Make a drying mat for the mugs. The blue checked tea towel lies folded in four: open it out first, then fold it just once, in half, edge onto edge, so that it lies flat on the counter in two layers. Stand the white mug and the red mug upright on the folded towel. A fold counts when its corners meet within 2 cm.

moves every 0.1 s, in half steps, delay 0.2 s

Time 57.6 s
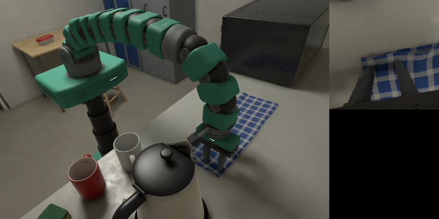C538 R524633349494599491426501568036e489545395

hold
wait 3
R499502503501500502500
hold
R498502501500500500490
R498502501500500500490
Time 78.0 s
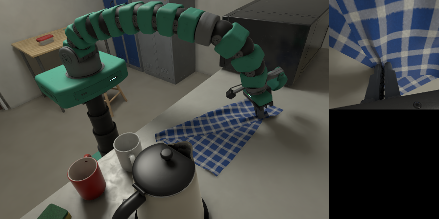C538 R577633401528596504479502598004e508546423

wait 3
R499486503
R498474505
R496466508
R496466506
R499476503
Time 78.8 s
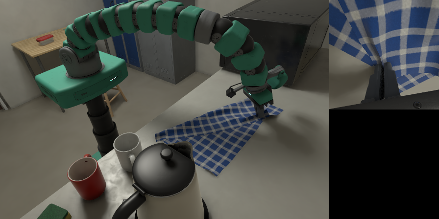C538 R577631401528596504479502598003e508544423

hold
hold
hold
hold
hold
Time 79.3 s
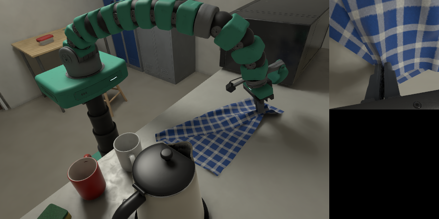C538 R577626402528596504479502598003e507541424

R501514497
R502530495501502497500
R502530495
R497516499
R499506503
hold
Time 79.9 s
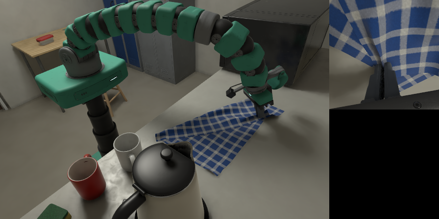C538 R577632401529596504480502598003e508545423

hold
hold
R499498503500500500512
R497498503
R498498505500500500516
R498496505
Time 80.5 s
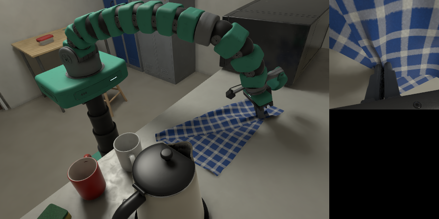C538 R577632401529596504480502598003e508545423

R498496507500500500511
hold
R498498505500500500512
R498498505
hold
